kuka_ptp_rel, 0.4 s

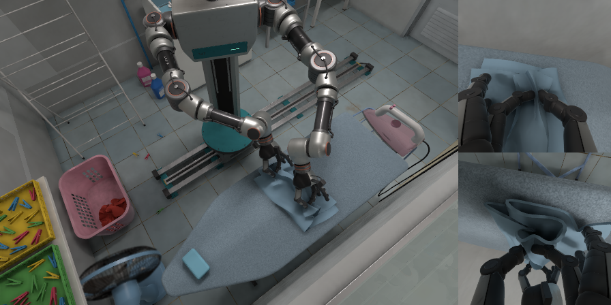R joints 82 -6 -90 53 -125 58 120, 713 152 925, 59 20 -78, -55 81 -21, 0, tips 0 -16 144, 23 82 143, 0 1 139, -23 78 145. L joints 87 22 -103 45 -112 43 -27, 867 245 929, 68 9 -73, 34 -92 21, 1, tips 0 12 143, 23 -78 145, 0 -6 141, -23 -81 143. Torso joints 696. Base. Camera 1125 -37 1913, -48 1 -88, 13 99 -7

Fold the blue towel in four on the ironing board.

L: PTP_REL {A1 -1.15, A2 -2.41, A3 1.64, A4 -5.92, A5 2.37, A6 -0.81, A7 -4.93}
L: GRIP(0.0)
